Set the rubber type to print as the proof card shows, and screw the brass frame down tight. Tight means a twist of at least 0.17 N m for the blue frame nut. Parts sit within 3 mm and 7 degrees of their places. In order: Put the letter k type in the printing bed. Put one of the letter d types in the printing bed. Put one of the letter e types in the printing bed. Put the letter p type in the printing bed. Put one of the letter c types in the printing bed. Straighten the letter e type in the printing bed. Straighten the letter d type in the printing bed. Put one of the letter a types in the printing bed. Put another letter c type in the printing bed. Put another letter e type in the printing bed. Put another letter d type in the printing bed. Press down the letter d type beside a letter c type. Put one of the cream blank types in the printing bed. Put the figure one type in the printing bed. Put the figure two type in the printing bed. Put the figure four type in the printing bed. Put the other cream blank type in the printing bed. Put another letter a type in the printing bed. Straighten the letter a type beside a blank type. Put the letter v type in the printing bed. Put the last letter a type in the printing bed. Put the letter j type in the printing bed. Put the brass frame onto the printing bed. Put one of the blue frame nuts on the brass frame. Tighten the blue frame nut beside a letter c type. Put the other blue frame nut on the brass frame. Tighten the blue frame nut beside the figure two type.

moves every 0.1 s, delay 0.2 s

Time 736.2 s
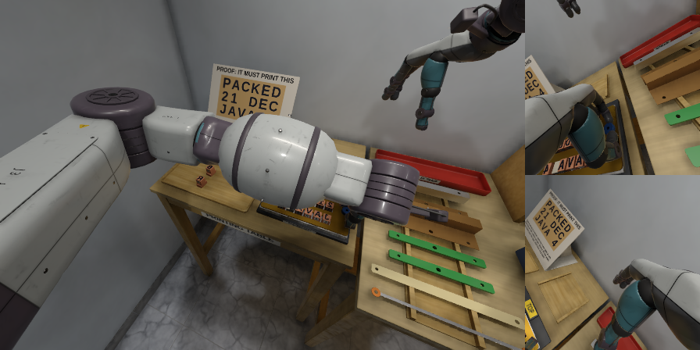C546 R585560365500600500495500600119t521486652i530630654m506630654e656564269 L555616327500600500481500402008t524463633i527425635m509445590e438551328 E497546

Lt499496498
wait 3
Lt501497499i501503499
Lt500500499i501499499
Lt500502500i501496500
Lt499503500i500495500
Lt500502500
hold
Lt501500500i499500500
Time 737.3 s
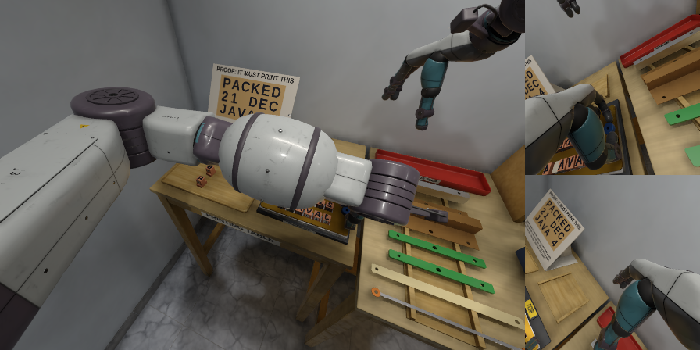C546 R585560365500600500495500600119t521486652i530630654m506630654e656564269 L555616327500600500481500402013t523466633i528420635m509445590e438551328 E497546

Li500499500
Li500499500m500500501
Li499498500m500500503
hold
Lt500498501i499502500
Lt500496501i500505500
Lt500496500i500505500
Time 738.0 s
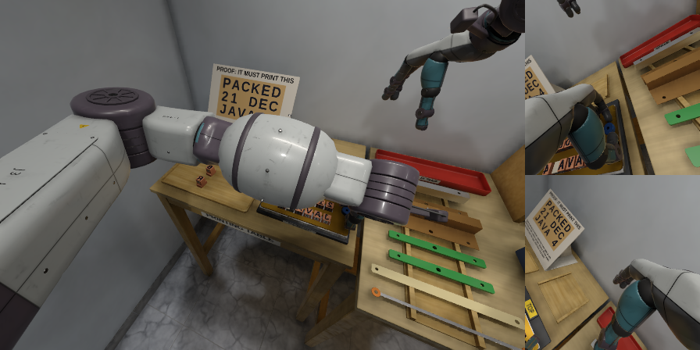C546 R585560365500600500495500600119t521486652i530630654m506630654e656564269 L555616327500600500481500402014t524466633i526418635m509445593e438551328 E497546

Lt500501500i501505500
Li501505500
Lt500500499i500501499
Lt500497498i500501498m500501496
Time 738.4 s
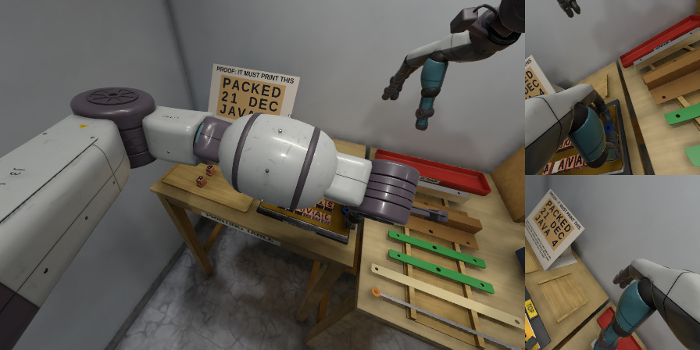C546 R585560365500600500495500600119t521486652i530630654m506630654e656564269 L555616327500600500481500402010t524464634i527423636m509445593e438551328 E497546

Lt500497499i500500499
Li500502500m500500496
Lm500500496
hold
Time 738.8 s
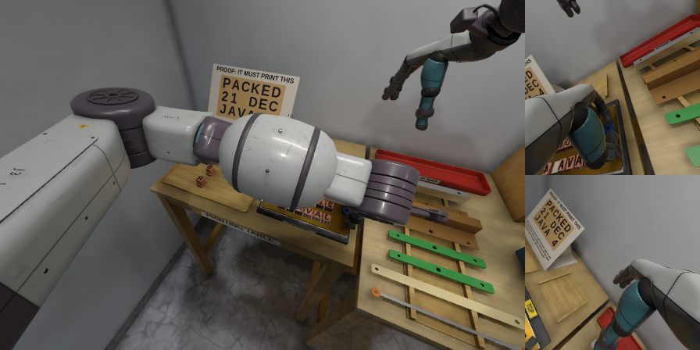C546 R585560365500600500495500600119t521486652i530630654m506630654e656564269 L555616327500600500481500402009t524464633i527423635m509446589e438551328 E497546

Lt500498500
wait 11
Lt500497499i500503499m500500501
Lt500501500i500497500m500500503
Lt500503500i500495500m500500504
Lm500500504
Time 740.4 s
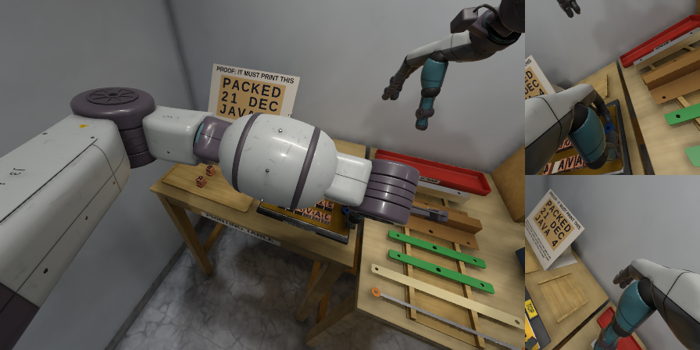C546 R585560365500600500495500600119t521486652i530630654m506630654e656564269 L555616327500600500481500402008t524464633i526424635m509446586e438551328 E497546

Lm500499503
Lm500499502
Lm500499502
Lt500499500i500502500
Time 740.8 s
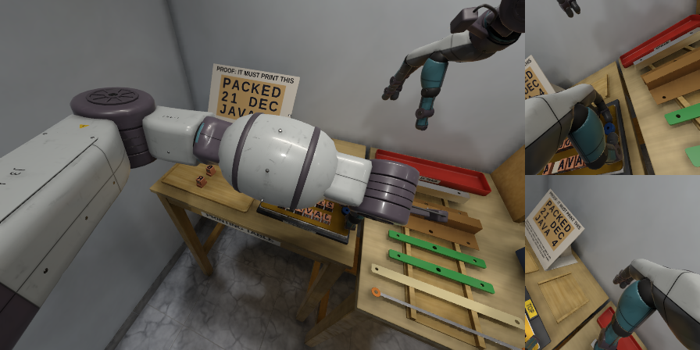C546 R585560365500600500495500600119t521486652i530630654m506630654e656564269 L555616327500600500481500402014t524466633i526419636m509445592e438551328 E497546

Lt500496499i500505499m500500502
Lt501494499i501508499
Lt499494499i501507499
hold
Lt498495499i502504499m500500501
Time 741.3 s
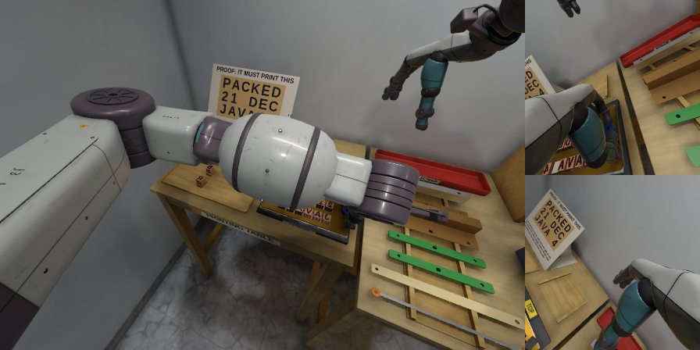C546 R585560365500600500495500600119t521486652i530630654m506630654e656564269 L555616327500600500481500402009t524464633i527424635m509445594e438551328 E497546

Lt497495498i504505498
Lt495494498i505505498
Lt494494498i504506498
Lt495493499i504506499
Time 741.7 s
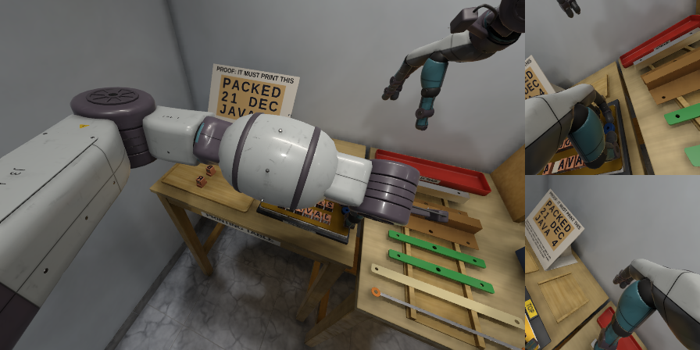C546 R585560365500600500495500600119t521486652i530630654m506630654e656564269 L555616327500600500481500402007t522463633i530425635m509445594e438551328 E497546

Lt495492499i503506499
Lt497492499i502505499
Lt496497499i503500500
Lt496499499i504497500
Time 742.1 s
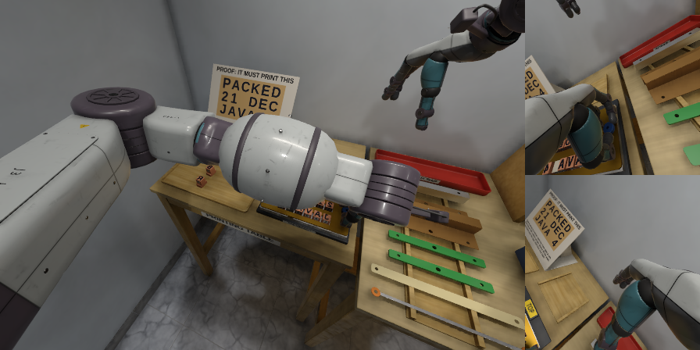C546 R585560365500600500495500600119t521486652i530630654m506630654e656564269 L556616327500600500481500402003t514461634i536430635m509445595e438551328 E497546

Lt495501499i504495500
Lt499502500i502495501
Lt505503500i496494500
Lt511504500i490494500
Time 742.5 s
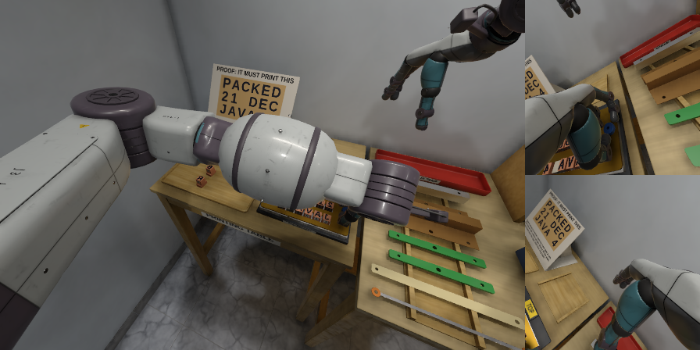C546 R585560365500600500495500600119t521486652i530630654m506630654e657564269 L555616327500600500481500402005t508461633i541427635m509445595e438551328 E497546

Lt514504500i488495500
Lt510502500i491499500
Lt506498499i496503499
Lt502495499i499507499
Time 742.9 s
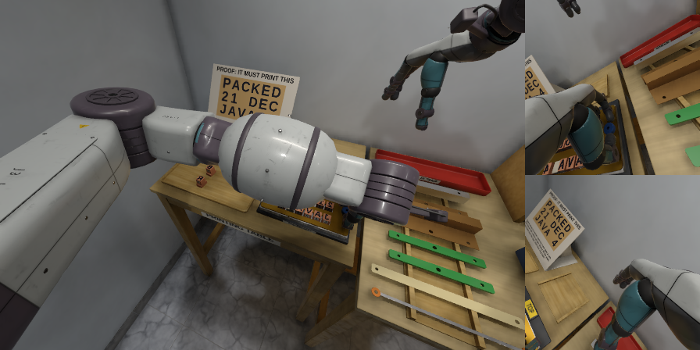C546 R585560365500600500495500600119t521486652i530630654m506630654e657564269 L555616327500600500481500402013t521466633i529420636m509445595e438551328 E497546

Lt501493499i500507499
Lt499495499i501505499
Lt498495499
Lt497495499i503505499
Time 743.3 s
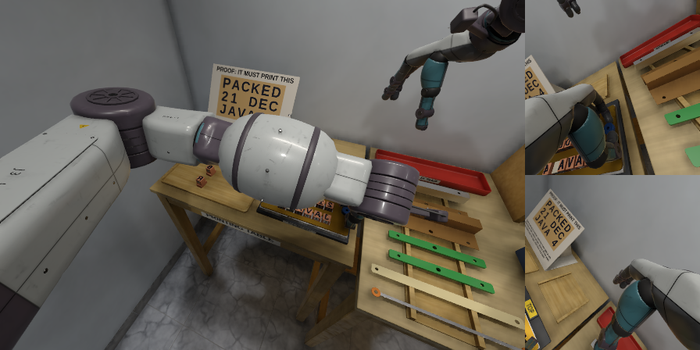C546 R585560365500600500495500600119t521486652i530630654m506630654e656564269 L555616327500600500481500402008t524463633i527424635m509445595e438551328 E497546

Lt496495499i504505499
Lt495494498i505506498
Lt494493498i504506498
Lt495492498i504506498
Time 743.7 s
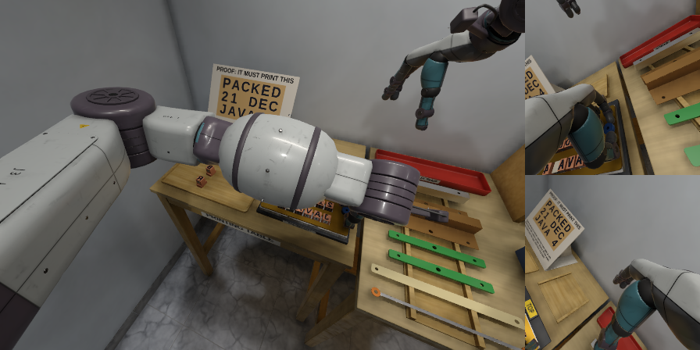C546 R585560365500600500495500600119t521486652i530630654m506630654e656564269 L556616327500600500481500402006t520462634i532426636m509445595e438551328 E497546

Lt496492499
Lt498492498i502504499
Lt496498500i503498501
Lt495501499i504495501
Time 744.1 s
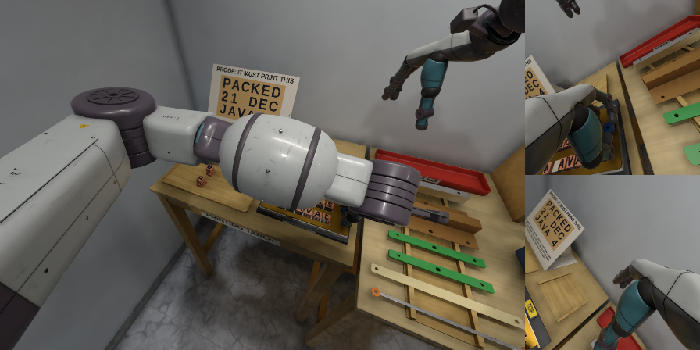C546 R585560365500600500495500600119t521486652i530630654m506630654e656564269 L556616327500600500481500402002t514460634i537430635m509445595e439551328 E497546

Lt496502500
Lt502503499i499494500
Lt509504500i493494500
Lt513504500i488494500
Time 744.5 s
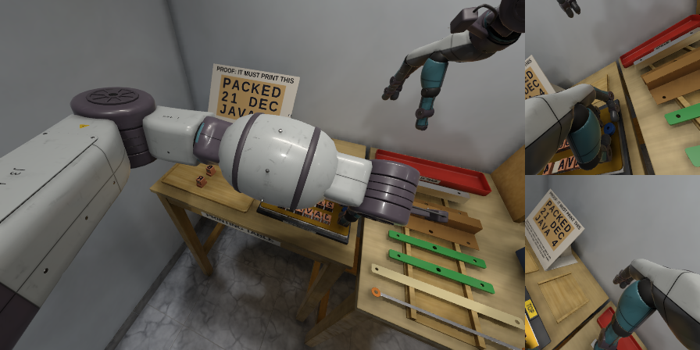C546 R585560365500600500495500600119t521486652i530630654m506630654e656564269 L555616327500600500481500402006t509462634i541426636m509445595e438551328 E497546

Lt512502500i489497500
Lt507499499i493501499
Lt503496499i498505499
Lt501494499i500508499
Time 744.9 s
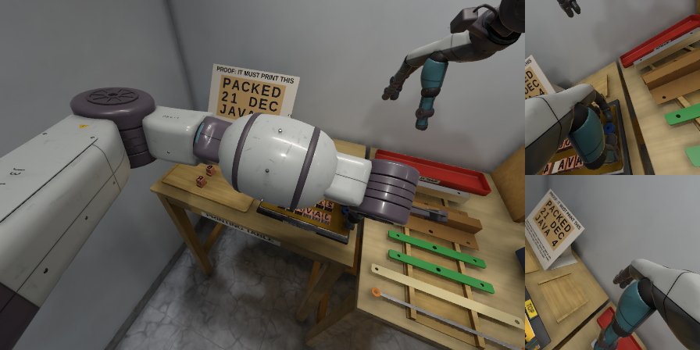C546 R585560365500600500495500600119t521486652i530630654m506630654e656564269 L555616327500600500481500402013t524466633i527420635m509445595e438551328 E497546

Lt500494499i501507499
Lt499495499
Lt498495499i503505499
Lt496494498i504505498
Lt495494498i505506498
